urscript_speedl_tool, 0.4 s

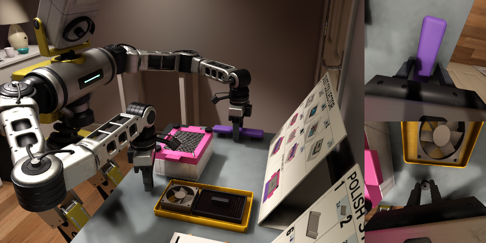R -122 518 707, 0 100 0, -1 0 -100, 23. L 176 535 1011, 0 100 0, 36 0 93, 58. Base. Camera 1351, -2 43 90, 100 6 0

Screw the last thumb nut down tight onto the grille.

speedl(in_tool([0.004, -0.004, -0.135, 0.00, 0.00, 0.00]), a=5) # right
rq_move(214) # right
speedl(in_tool([0.000, -0.003, 0.002, 0.00, 0.00, 0.00]), a=5) # left
rq_move(120) # left
set_base([0.000, 0.000, 0.000])
